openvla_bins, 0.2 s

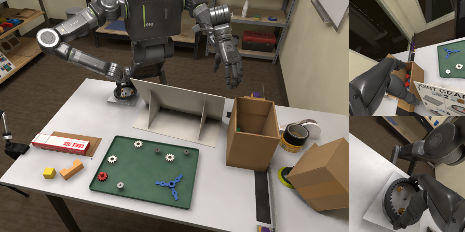R -282 -142 1383, -2 73 68, 23 -66 71, 96, tips 15 -25 117, 22 114 120, 4 115 121, -13 112 119, -28 105 101. L 183 -147 937, -2 74 68, -36 -64 68, 96, tips 15 12 123, 21 -106 124, 4 -106 125, -13 -107 122, -28 -104 102. Base. Camera 871, 2 -74 -67

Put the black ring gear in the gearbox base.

128 128 128 128 128 128 255 128 128 128 127 129 127 128 128 128 128 127 128 128 128 128 128 128 128 128 128 128 255 128 128 128 128 128 128 128 128 128 128 128 128 128 128 128 128 128 128
